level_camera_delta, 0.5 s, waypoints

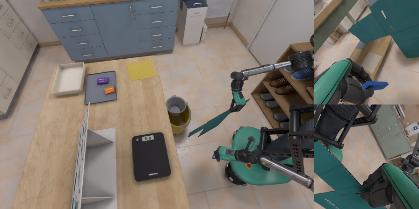R 479 857 526, -22 97 -13, 51 0 -86, 0, tips 15 37 124, 21 49 125, 4 50 125, -11 50 120, -28 48 109. L 368 953 254, 0 100 0, 90 0 -44, 9, tips 15 -34 124, 21 -58 126, 4 -57 126, -12 -50 122, -27 -52 109. Base. Camera 1657, -2 83 55, 100 2 0

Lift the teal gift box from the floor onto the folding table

R501480504499512501501t503528488i498482490m501492496r500498499l501500499 L500485499500500500491t499497499i500505499m500503499l500500500 B500500500
